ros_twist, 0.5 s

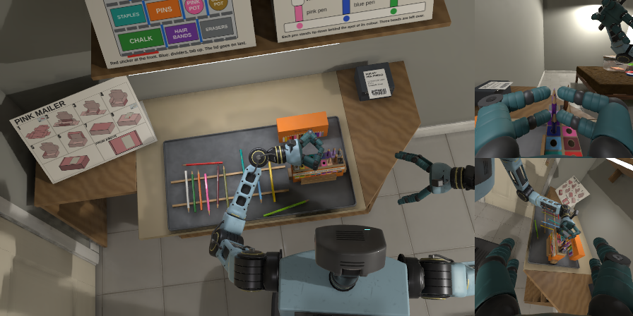R 356 -181 318, 15 88 -44, 87 10 49, 112, tips 19 -66 131, 19 66 131, -19 66 131, -19 -66 131. L 506 27 176, 17 -98 -1, -98 -17 1, 7, tips 19 12 109, 19 -12 109, -19 -12 109, -19 11 109. Base. Camera -169 115 1729, 38 12 -92, 6 -99 -10

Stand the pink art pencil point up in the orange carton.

right_twist: {linear: {x: 0.000, y: 0.000, z: 0.000}, angular: {x: 0.00, y: 0.00, z: 0.00}}
right_gripper: {position: 0.112}
right_thumb: {thumb_x: 0.000, thumb_y: 0.000, thumb_z: 0.000}
right_index: {index_x: 0.000, index_y: 0.000, index_z: 0.000}
right_middle: {middle_x: 0.000, middle_y: 0.000, middle_z: 0.000}
right_ring: {ring_x: 0.000, ring_y: 0.000, ring_z: 0.000}
left_twist: {linear: {x: -0.023, y: 0.081, z: 0.039}, angular: {x: -0.10, y: 1.28, z: 0.20}}
left_gripper: {position: 0.007}
left_thumb: {thumb_x: 0.000, thumb_y: 0.000, thumb_z: 0.000}
left_index: {index_x: 0.000, index_y: 0.000, index_z: 0.000}
left_middle: {middle_x: 0.000, middle_y: 0.000, middle_z: 0.000}
left_ring: {ring_x: 0.000, ring_y: 0.000, ring_z: 0.000}
cmd_vel: {linear: {x: 0.000, y: 0.000}, angular: {z: 0.000}}
